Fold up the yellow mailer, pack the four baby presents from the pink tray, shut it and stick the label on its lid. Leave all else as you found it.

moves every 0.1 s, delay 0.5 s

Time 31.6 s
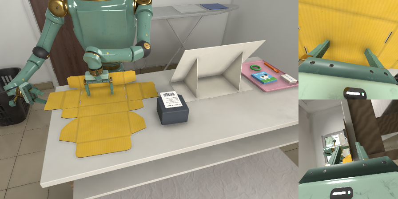C538 R365654452592500462500600501046e331631538 L435653460499600501401499486110e491610504

hold
R500499500500500500492 L501496500
L501492500
R500499501499500500492 L501493500
hold
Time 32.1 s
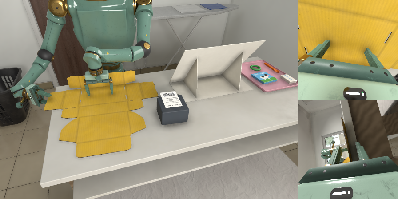C538 R373654449592501461500600502046e336634537 L435653460499600501401499486110e491610504

R500500500500500500492
L500499500
R500500500500500500492
hold
R501499501500500500494
hold
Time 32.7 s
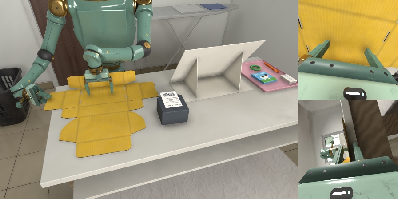C538 R373654449592500461500600501022e336634537 L435651460499600501401499486110e492609503

R500500501500500500497
hold
hold
hold
R500500500500500500497
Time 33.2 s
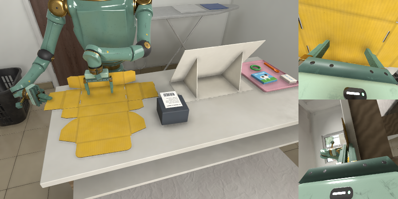C538 R373654449592500461500600501006e336634537 L435651460499600501401499486110e492609503

hold
hold
R493499501
R485499502
R479499503
R477499503
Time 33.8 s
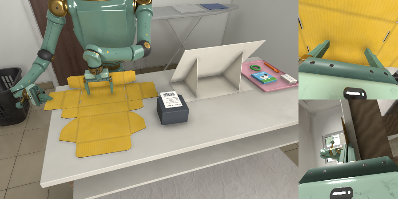C538 R373654449592500461500600501002e336634537 L435651460499600501401499486110e492609503

R476500503
R477500503e495496497
R480500504e499499498
R484500503e501500498
R491500502e501500499
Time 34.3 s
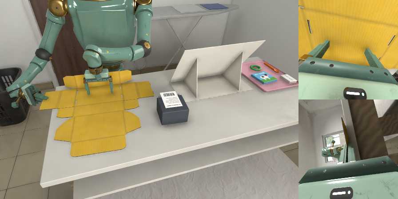C538 R365654450592500462500600501002e333632537 L435651460499600501401499486110e492609503

Re501500500
hold
hold
R500500500501500501540 L500504501
R500500500501500501540 L500508500
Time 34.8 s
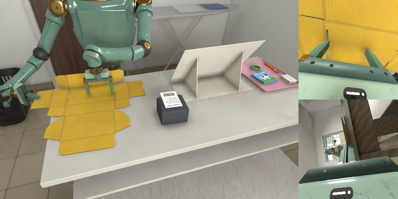C538 R355654452592500462500600501002e331631535 L435651460499600501401499486110e492609503

R500499500500500500523 L500509500
R498499501 L500507501
R488500503 L501507501
R478500504e496497495
R478500504e498497494
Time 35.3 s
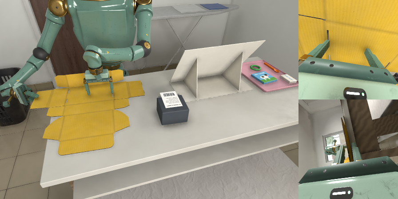C538 R355654452592501462500600501038e331630535 L435653460499600501401499486110e492609503

R484499502501500502500e498498496
R491492497502500506500e498499501
R496487493504500509500e495498504
R498481489505500511500
R498476485505500513500
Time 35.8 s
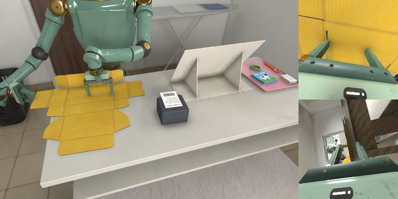C538 R348654454592500462500600501046e330629533 L435653460499600500401499487110e491610504

R501478483503498513500
R505483482500495513500
R512487478498493513500
R520489474497492514500
R526490472497492514500
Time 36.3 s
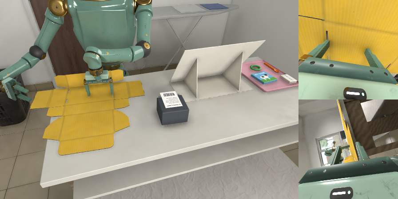C538 R345646449590520462482598508046e326626533 L435653460499600500401499487110e491610503

R529491472497492513500
R530493474497492513500
R529496478497492513500e519491471
R527500483497493511500
R523503486498495509500
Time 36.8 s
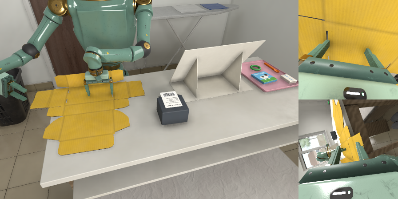C538 R353638437587542473457590501046e325619519 L435653460499600500401499487110e491610503

R520508489499497505500
R519513492
R517519493
R515522494
R514523496
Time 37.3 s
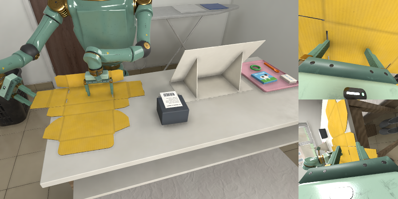C538 R368637425579559482439578490046e335614505 L435653460499600500401499487110e491610504

R512522498
R507514499
R502505500
hold
hold
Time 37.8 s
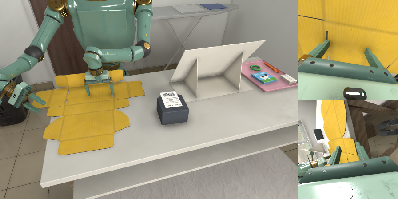C538 R377646422578560483438578489046e341616502 L435653460499600500401499487110e491610504

R506503500
R512506501
R512504501
R509500501500500501500
R506495501500499503500
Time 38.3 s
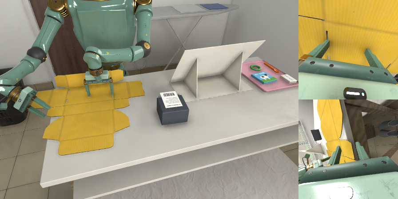C538 R379651422578560483438578489046e344617502 L435653460499600500401499487110e491610504

R503492500500499505500
R502489500500498508500
R503488501500498510500
R505487501501498511500
R507486501501497512500
